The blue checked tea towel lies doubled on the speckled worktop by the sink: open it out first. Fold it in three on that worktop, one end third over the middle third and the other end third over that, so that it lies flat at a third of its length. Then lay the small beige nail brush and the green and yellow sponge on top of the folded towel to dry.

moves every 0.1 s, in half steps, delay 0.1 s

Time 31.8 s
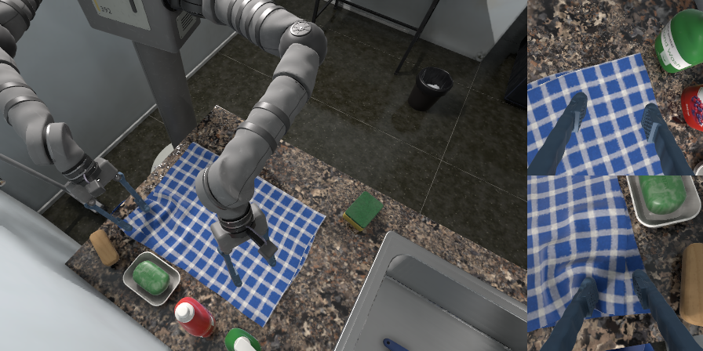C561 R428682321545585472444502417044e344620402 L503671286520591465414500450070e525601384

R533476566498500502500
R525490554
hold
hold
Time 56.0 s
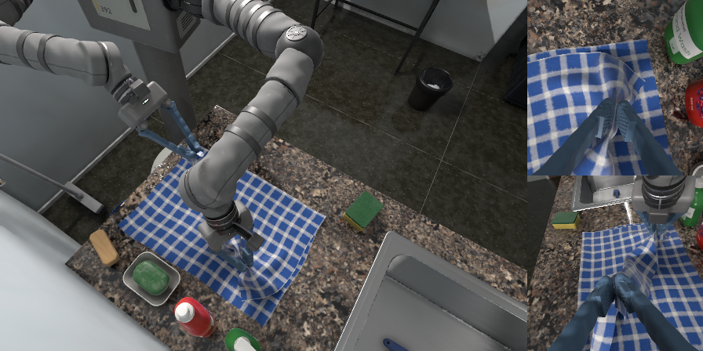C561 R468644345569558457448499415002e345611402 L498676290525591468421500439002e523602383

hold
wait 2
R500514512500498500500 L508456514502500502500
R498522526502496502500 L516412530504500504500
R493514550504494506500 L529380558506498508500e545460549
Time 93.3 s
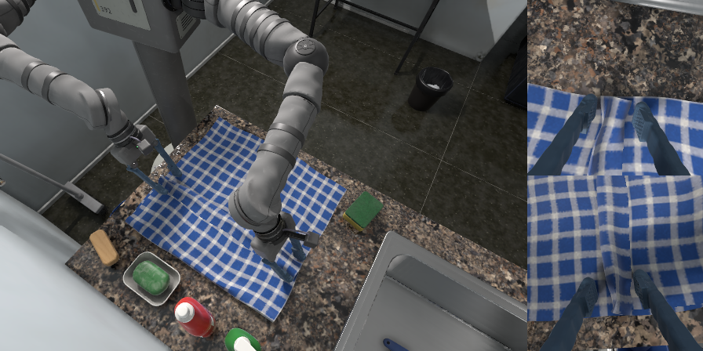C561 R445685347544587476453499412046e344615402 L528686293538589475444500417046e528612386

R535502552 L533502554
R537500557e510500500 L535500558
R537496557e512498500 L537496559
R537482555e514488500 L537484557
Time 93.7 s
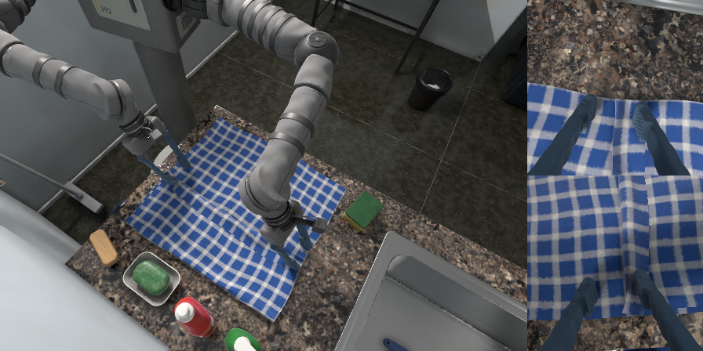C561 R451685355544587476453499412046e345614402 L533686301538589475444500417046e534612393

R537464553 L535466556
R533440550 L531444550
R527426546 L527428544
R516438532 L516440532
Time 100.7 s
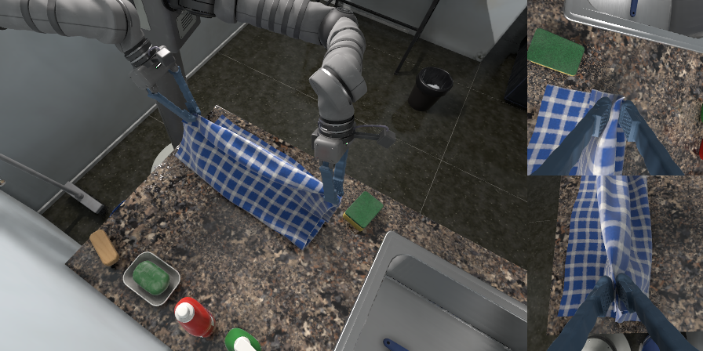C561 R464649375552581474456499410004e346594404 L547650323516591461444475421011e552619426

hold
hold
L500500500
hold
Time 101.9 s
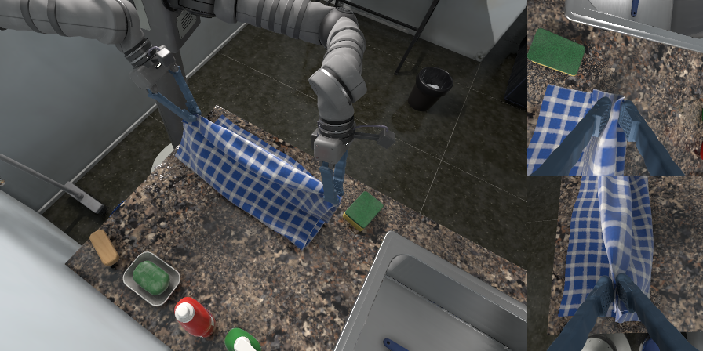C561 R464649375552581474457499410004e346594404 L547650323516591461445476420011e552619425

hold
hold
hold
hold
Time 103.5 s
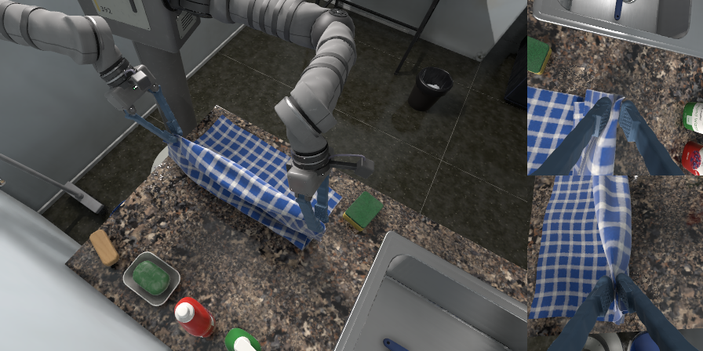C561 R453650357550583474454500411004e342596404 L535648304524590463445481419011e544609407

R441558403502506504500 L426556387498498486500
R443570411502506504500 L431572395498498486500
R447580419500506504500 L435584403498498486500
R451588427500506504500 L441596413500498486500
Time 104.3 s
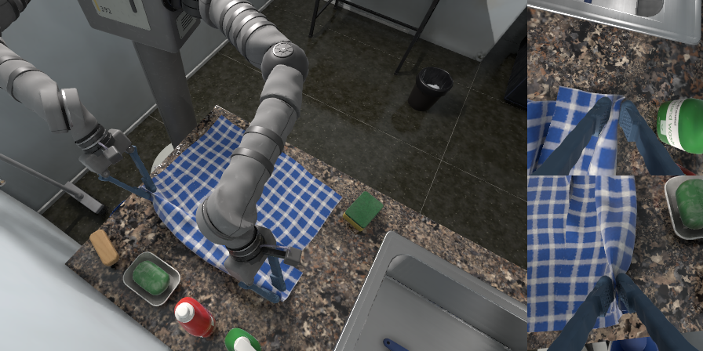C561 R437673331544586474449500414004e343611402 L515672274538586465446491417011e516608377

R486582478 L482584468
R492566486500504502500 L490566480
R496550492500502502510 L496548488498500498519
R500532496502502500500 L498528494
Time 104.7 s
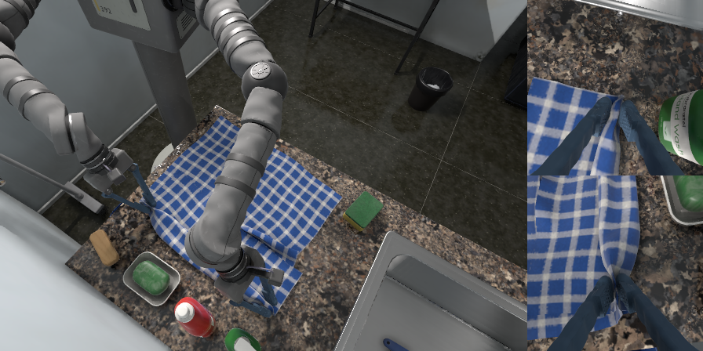C561 R434686328543587474448500415004e346619402 L512685269542584466446493416011e506615370

R502516498502500498520 L500512498500500498521
R498506496 L500502498
R494502492500500498525 L502496498500500500500
R492504488 L500494498
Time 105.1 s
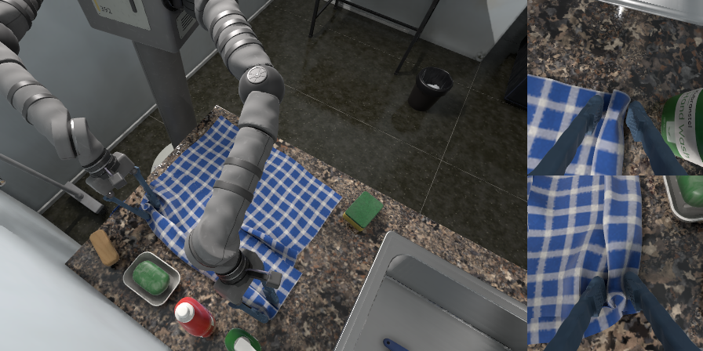C561 R434688327543586474448501415029e347621402 L512687268543584466446494416032e504617370

R492504486500500502511 L500488500
R490504486 L500470500
R488504486500500502511 L502448504
R488504486 L508428512
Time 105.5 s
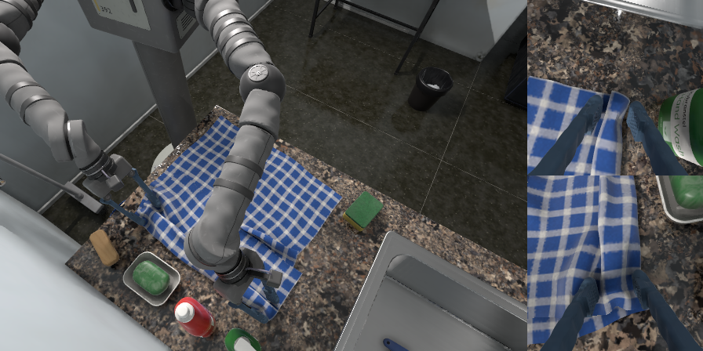C561 R433687325543587474448500415048e347621402 L512684268543584466446493416032e505616370

R490504486 L516418526502500500500
R490504486 L531424550510500500500
R492504486 L543438571518500502500
L553456591520500506500
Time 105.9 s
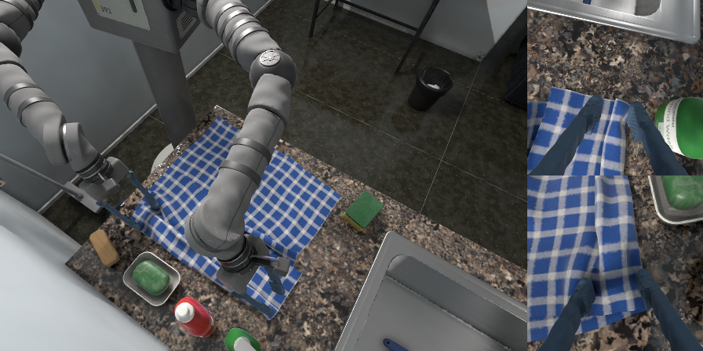C561 R432687323543587474448500415053e348621402 L515672273543584467446495416032e510610373

R496496492 L561472603518500512500
R498460496 L566490609516500514500
R498424496 L563504605514500516500
R500422498498500500500 L545508577
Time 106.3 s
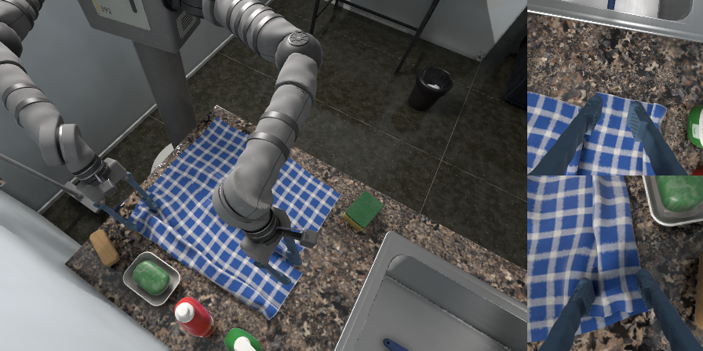C561 R431685322543587474447500415054e349621402 L524668288538589475446499416032e523606382

hold
R500480500
L502502506
hold
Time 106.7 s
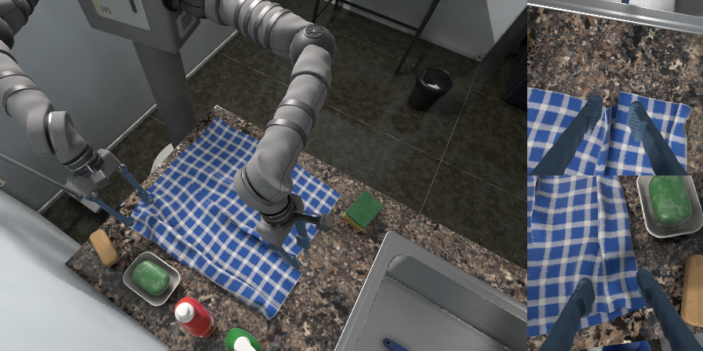C561 R431677322542586473447499415054e348615402 L528669296535591477445500416032e531607390

R500500500
R504498506500500500492 L502500504500500502497
R525486542500494496500 L514498528502502504500
R551472583498488492484 L531496556504504506494
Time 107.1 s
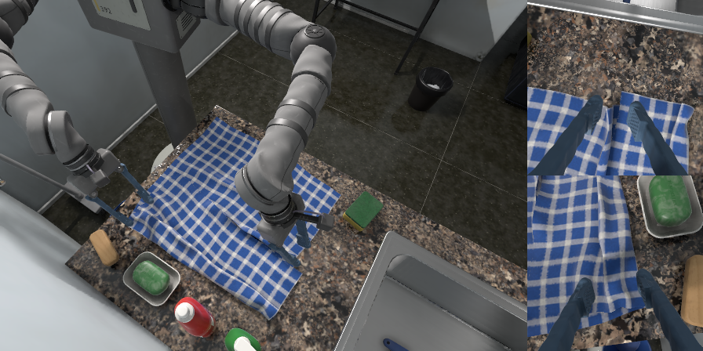C561 R431677322543586473447499415054e348615402 L529669297534591478446500416032e531607390

R574468621496482490500 L543498579506506508500
R586470639496480488476 L549502589508506510497
R588478645496480488500 L551508591508506510500
R586484647496480486492 L553514593508506510497
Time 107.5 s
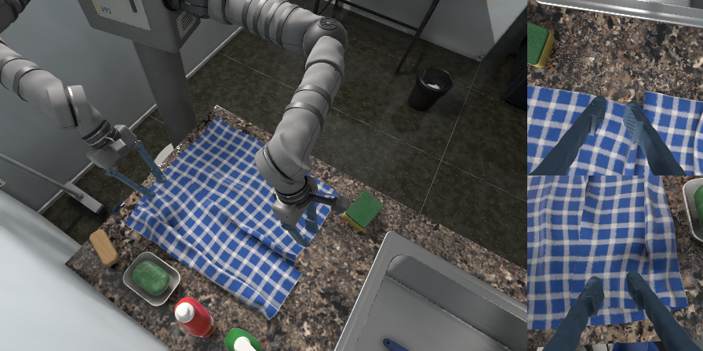C561 R442672340549583475455500411030e341612403 L535668308530593479443500418023e539609399

R584494649496480486500e484514502 L553520593508508510500
R582502649496480486500 L553526591508508512500
R584512649496480486500 L549534589508508512500
R588518649494480486500 L547544585508506510500e533540582
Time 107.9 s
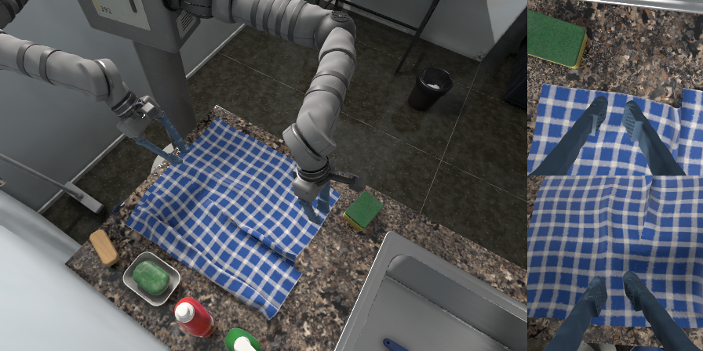C561 R455671363557579478464500407022e338613403 L544671322524595482440500420020e547614413

R586532647496484488500 L545554579506504508500
R580544639498488490503 L541564569504504506500
R566556617500494494503 L531568556
R553564593500498496503 L523566540
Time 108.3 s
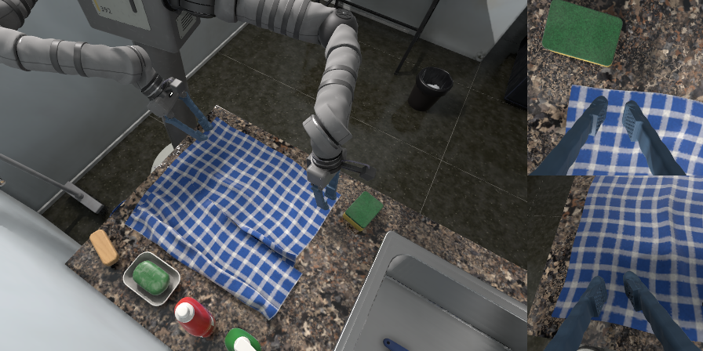C561 R467675383563575480471499404022e343618403 L550678333520597484438500422020e552620425

R535564564500498500503 L512556526
R523560538500500500495 L508546514
R510542518 L504530508
R506524510 L502516506
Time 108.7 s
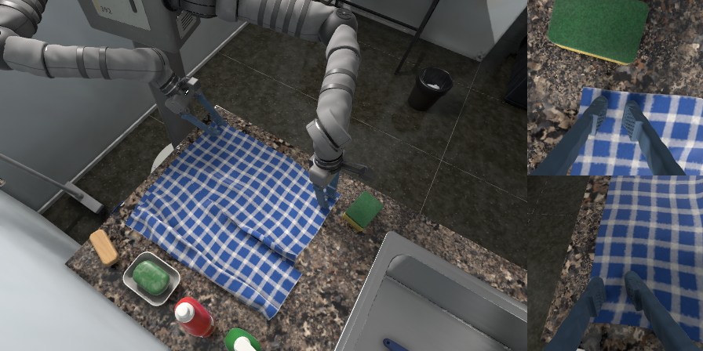C561 R474686395564574481472499404025e349625403 L553689339519597485437500422020e553622431

R508510510500502500505 L508506514500502500500
R514504518 L516506526
R522504528 L529506542
R531506538500498500500 L539504553500498500500e507522556
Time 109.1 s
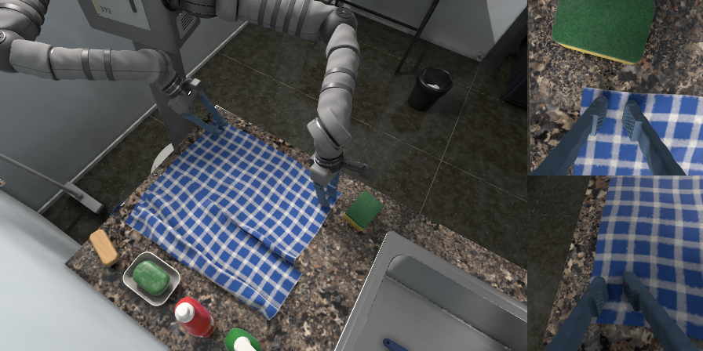C561 R476687397564574481472499404020e351627403 L554689341519597484436500423020e553623433

R535506542500496500500 L545506561500496500500e507524564
R539506543500494500500 L549506565500494500500e505524566
R535506540 L545506559
R530506532500496502500 L539506549502494500500
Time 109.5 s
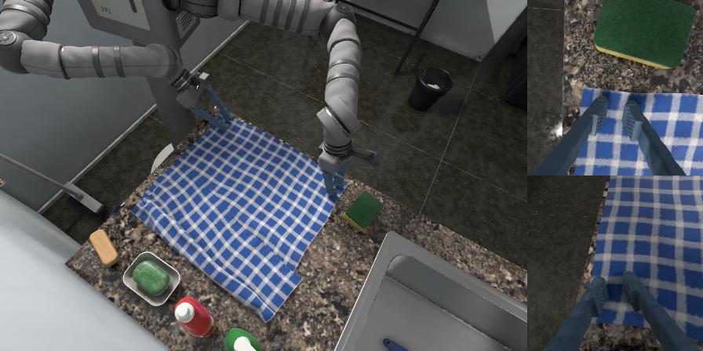C561 R481687403565574482474499404020e356628403 L561689350519597484438499422020e555626442

R520506522 L526506532
R510504512 L512500514
R504498504 L496462488500498498500
R500490502500500500511 L481422460498498496505
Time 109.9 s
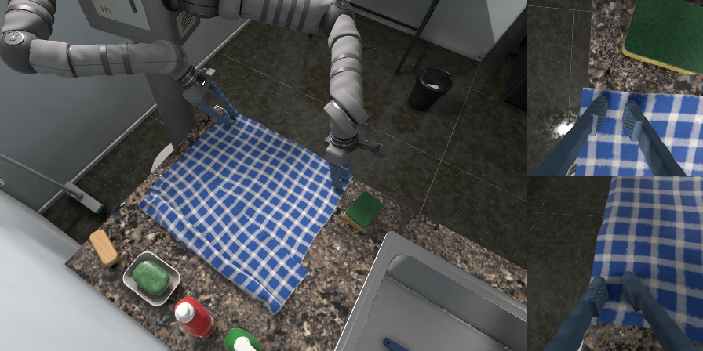C561 R484687407565574483475499403020e360628404 L564689354519597485439500420020e555627447

R500484502 L465400422496498492500e495466424
R498478500500502500532 L452406393494498492500e489462394
R498476498 L446432371494496492500e478458372
R498476498500502500540 L440452357494496492507e468452362
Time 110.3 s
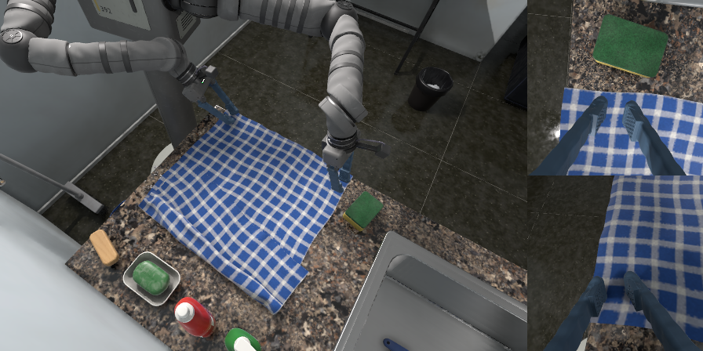C561 R484685407565574482475499403034e360627403 L559675343522596483440500420024e555623438

R498476498500502500527 L434470353494496492500
R498478498500502500527 L428484349494498492500
R496478496 L426500349494498492500
R494478496500502500500 L426514349494498492500
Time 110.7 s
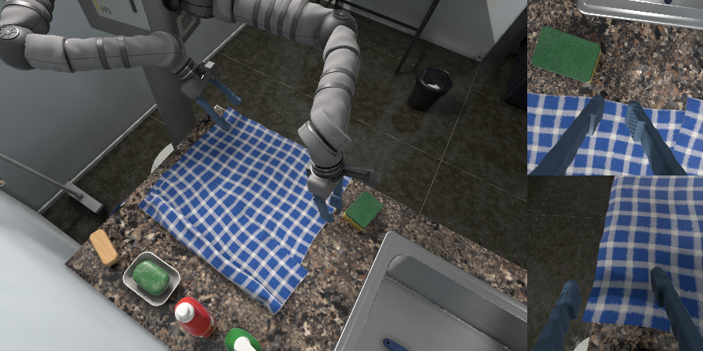C561 R484681407564574482473499404090e360625403 L549670320527595481442500419028e549615416

R492480492 L426528351494498492500
R492484492 L432534361494498494505
R494490494 L449530401
R496494496 L471518444
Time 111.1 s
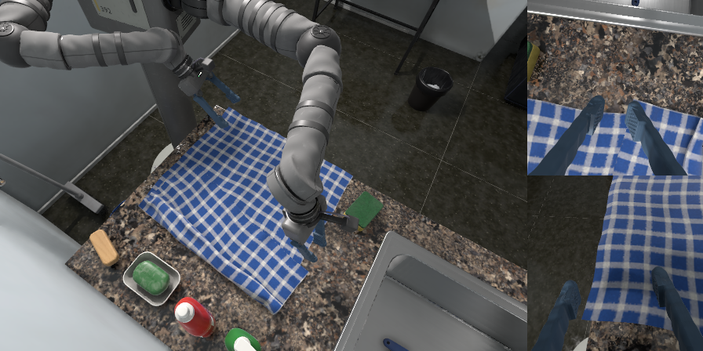C561 R483678406564574481473499404090e359623403 L538674297530593480443501418028e535610394

L490508478
hold
L500502498
hold
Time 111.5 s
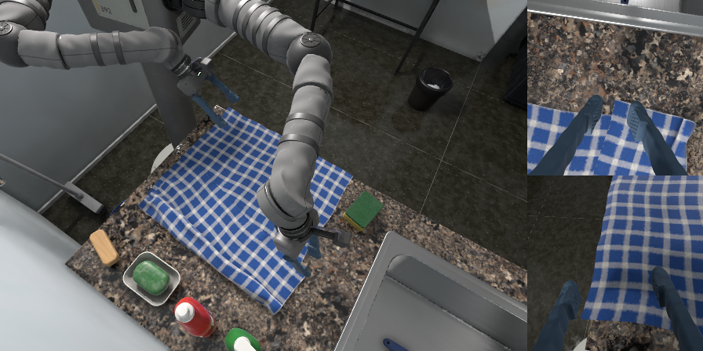C561 R482678405564574481473499404090e358622403 L535676292531593479443500418033e529610388

hold
L500500500500500500503
L500500500500500500503
L500500500500500500503
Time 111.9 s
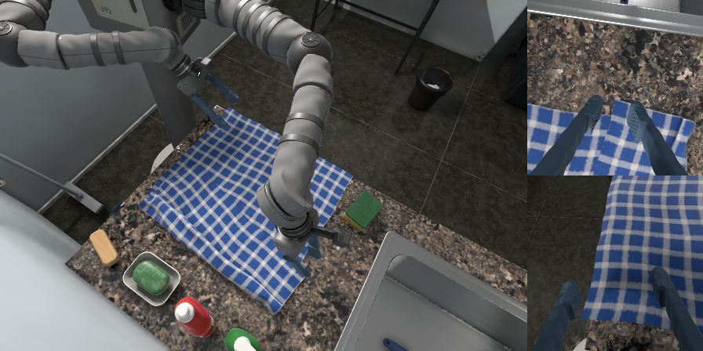C561 R482678405564574481473499404090e358622403 L535676292531593479443500418033e530610388

L500500500500500500495
hold
hold
L504514486496506502466
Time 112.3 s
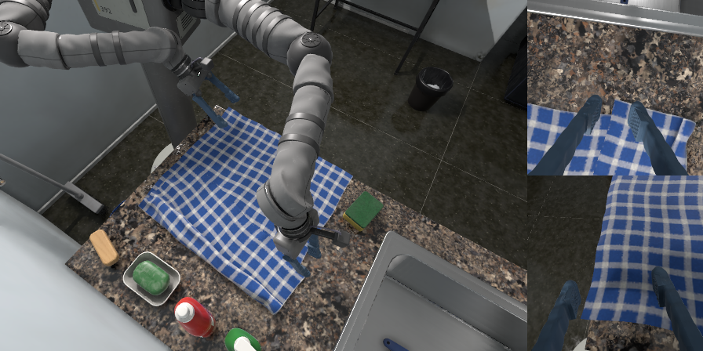C561 R482678405564574481473499404090e358622403 L535676292531593479443500418031e530610388

L508530472492510506500
L508546466490512506500
L504554470492512506500e496516494
L500554478494508504500
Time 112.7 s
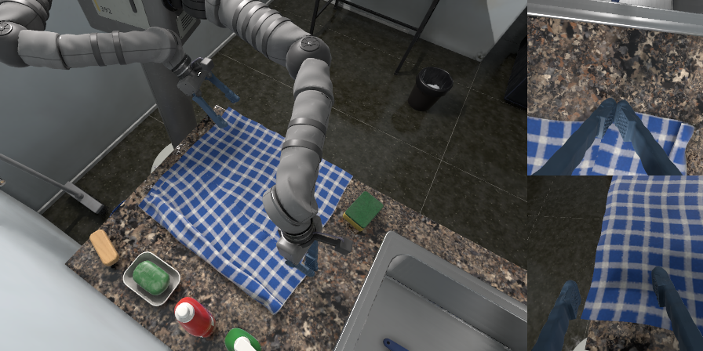C561 R482678405564574481473499404090e358622403 L536680289527593474440496420000e529612388

L500548486
L500540492
L500530498
L500518500
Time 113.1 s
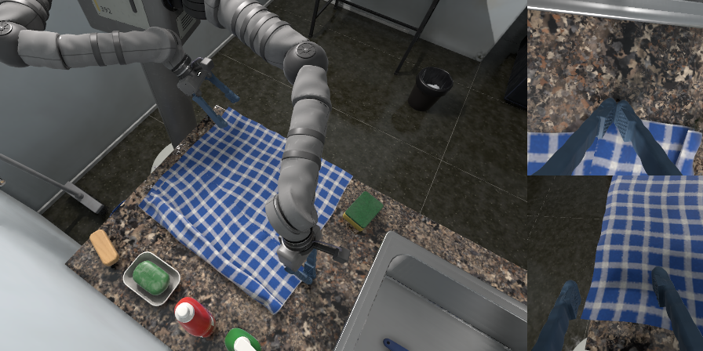C561 R482678405564574481473499404090e358622403 L536688286525593472437494422000e528614386

L502510502
L506504510500498500500
L512504522500496500500
L521502538500494500500
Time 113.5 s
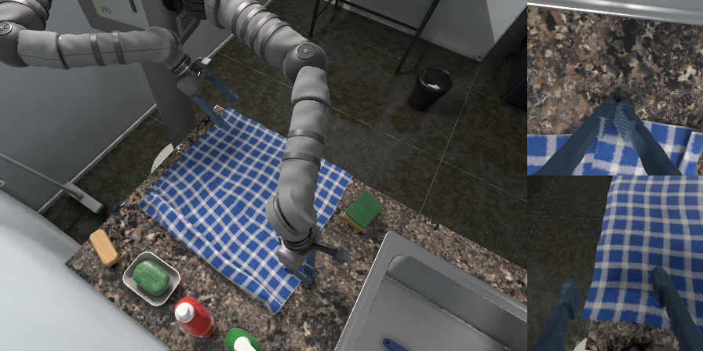C561 R482678405564574481473499404090e358622403 L536689287525592472438493422000e528615386

L527502550500492500500
L529502556500492500500
L529502560500492500500
L531502562500490500500
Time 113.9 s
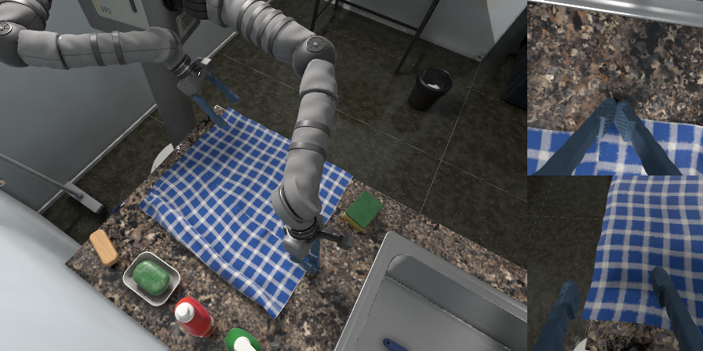C561 R482678405564574481473499404090e358622403 L540689294527592472441493420000e533615392

L531504562502490500500
L527504554502492500500
L521504544502492500500
L514504528
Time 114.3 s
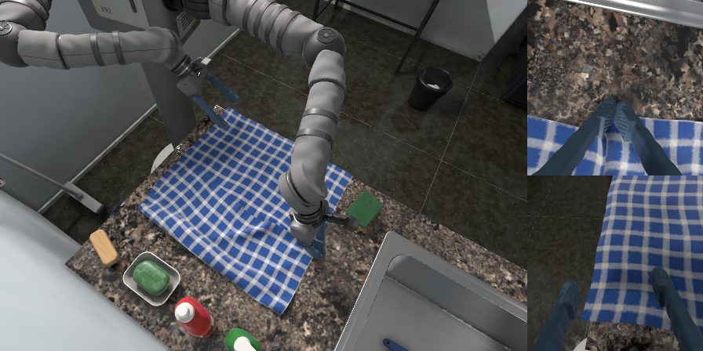C561 R482678405564574481473499404090e358622403 L544689303528592474445493417000e540615400

L508498520
L510464526502500506500
L515426544504500510518
L525406574506502514500
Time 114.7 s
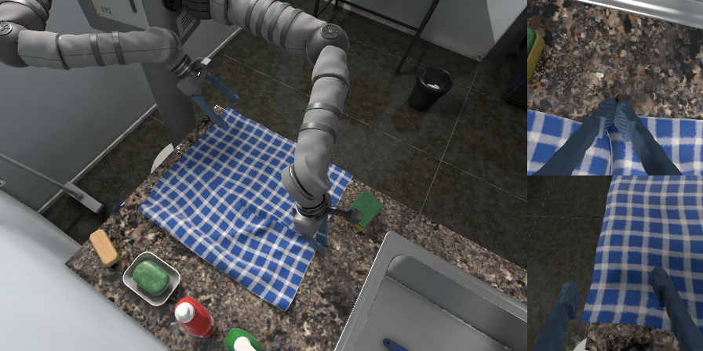C561 R482678405564574481473499404090e358622403 L546687307527593475446493416000e542615403

L531412604506502516540
L538436629508502516540
L542460643508500516540e548526627
L544484647508500516540
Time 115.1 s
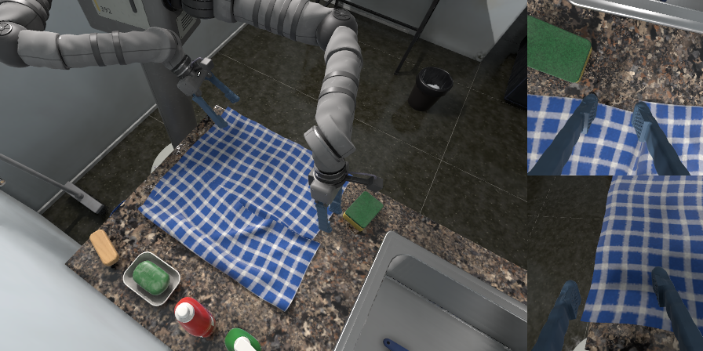C561 R482678405564574481473499404090e358622403 L550675319520595477446491416044e549615417

L546508645508502516529
L546532643508502516500
L546544633506502512500e514532624
L533538598504500508500
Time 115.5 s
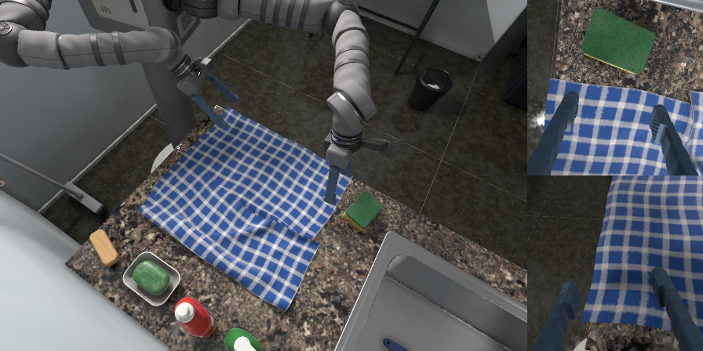C561 R482678405564574481473499404090e358622403 L558675345512597480446489417090e555619438

L519524556
hold
hold
hold
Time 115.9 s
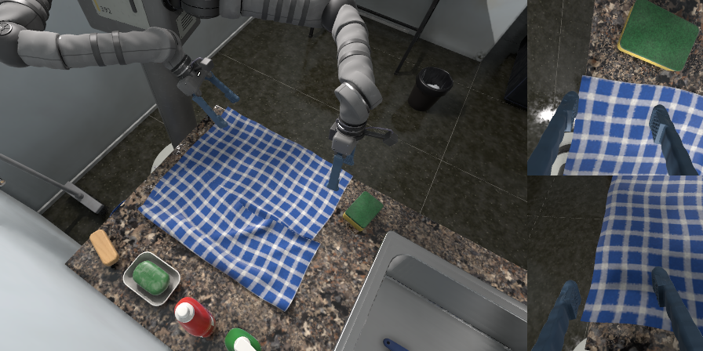C561 R482678405564574481473499404090e358622403 L561679354509598481446489417090e556623449

hold
R520508500494502500525 L516514502504500498525
R536518501486504500500 L530526504508500496500
R536528501484504500500e544536509 L530538502506500498500
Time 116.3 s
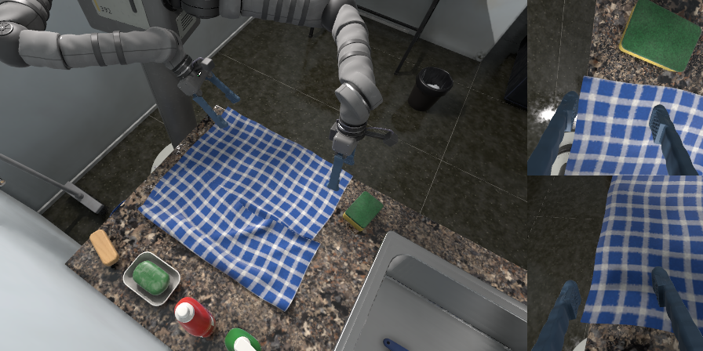C561 R483678405564574480472498404090e358622403 L562680354510598482446490416090e556622449

R524536500484502502500e530556512 L518542500500500500500
R506542496486502502500e514570512 L504542498492500504500
R500546494484500504500e508566514 L498542496488500506500
R498544496482500504500e506568516 L498540496484500508500
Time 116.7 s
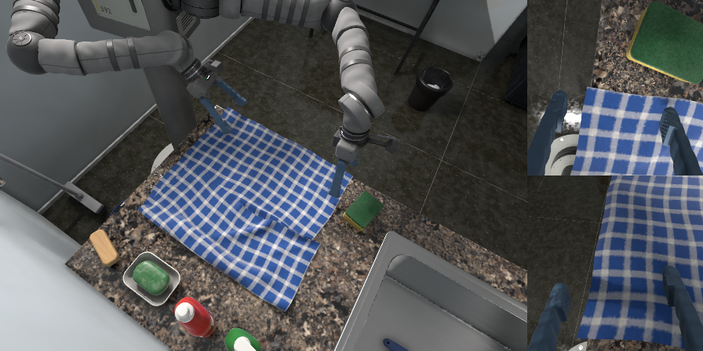C561 R487684405563573473471490405115e364629404 L565686354509598482446490416115e555623448

R496536494482500506500e506566518 L496536494484500510500
R494526492486500504500e500550514 L494526490486500508500
R490514486e492528506 L490514484
R488504482500500500500e486514502 L488504482498500500500
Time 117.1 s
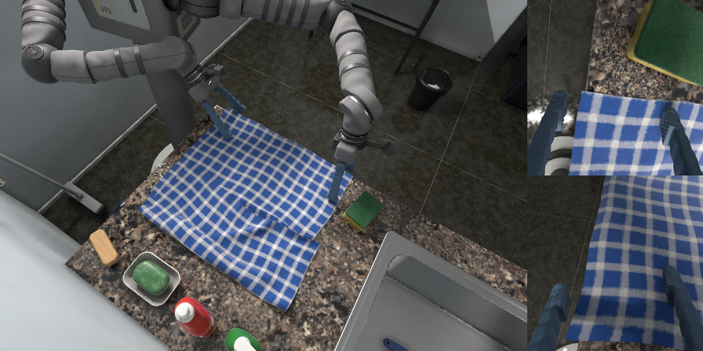C561 R487690404561572467472481406115e365639407 L565692353505597475447481417115e555627452

R490496482506500498500 L488496484506500496500
R492490486514500496500 L492490486512500492500
R494486488518500494500 L492486488516500490500
R494484488520500494500 L492484486518500490500
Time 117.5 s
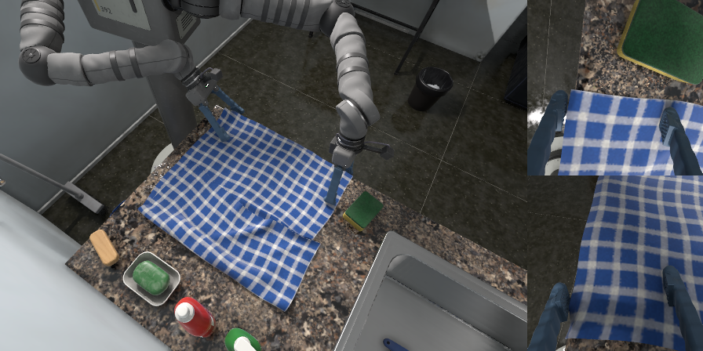C561 R485689401562572469472484405115e362641407 L563691351507597477446484417115e555627449

R492484486520500494500 L492484486520500490500
R490486482518500494500 L492486484518500490500
R488488482516500496500 L490490484514500492500
L492494488508500494500
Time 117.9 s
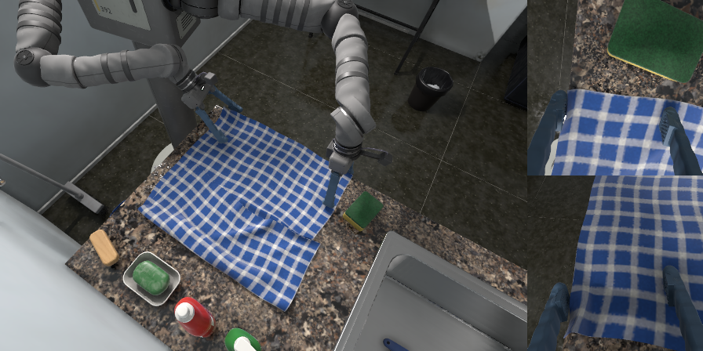C561 R484687399564573477471495404115e358642407 L562689349512598487446496416115e555622441

L494496492
hold
hold
hold
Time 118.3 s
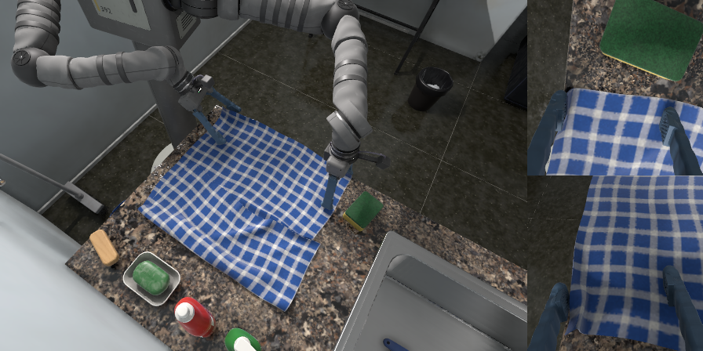C561 R483686398565573479471499404115e357643407 L561688347514598489446499416115e555620437

hold
R500494498500500498483 L500502500502500500484
R498490496502500498467 L500502500502500500467
R498486498 L502502504
R496484502502500500460 L504500508500500498460
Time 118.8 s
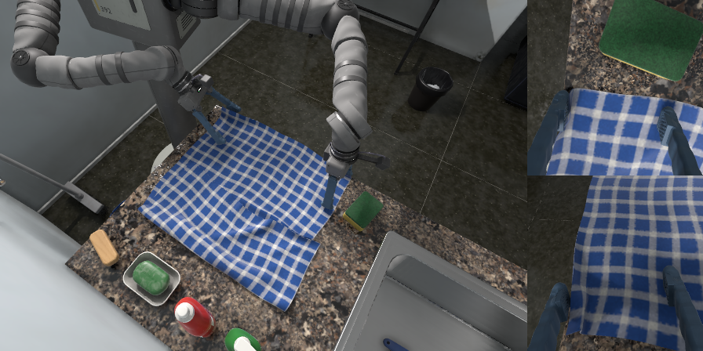C561 R483685398565573480471499404113e356643407 L561688347514599490446499416099e554620437

R498484510500500500462 L508500514500500498480
R498482516500500500471 L510498518500500500479
R502486520 L512498520
R504490522500500500481 L512500522500500500481e502510522
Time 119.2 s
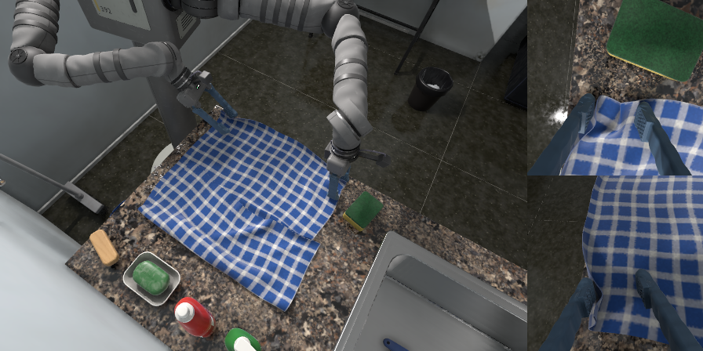C561 R482682399565573480471499404050e356641406 L562688349515598490446500416049e555620438

R506496524 L512500522
R506500524500500500482 L512502522500500500490
R506500526 L512502522500500500490
R506500526500500500481 L514502522500500500490
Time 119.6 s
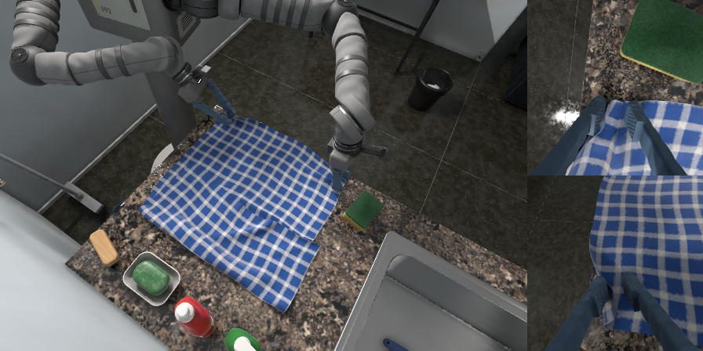C561 R483682403565573480471499404017e357641406 L564688353515598490446500416023e555621442

R508502526 L514502522500500500490
R508504526 L514502522500500500493
R510506524 L514504522500500500494
R510506522 L514506520
